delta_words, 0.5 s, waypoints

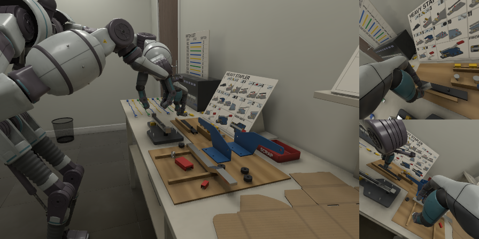R -87 181 779, 0 100 0, 93 0 36, 41, tips 21 27 153, 30 88 154, 5 89 154. L 5 294 1092, 4 100 5, -49 6 -87, 1, tips 20 -40 153, 25 -68 155, 8 -56 79. Camera 385, 0 30 96, 100 0 0

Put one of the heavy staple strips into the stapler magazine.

R right 0 tipaway 0 close 1t500500500i500501500m500500500 L left 74 up 1 away 7 cw 19 tipright 1 close 1t502488497i502511496m500501501
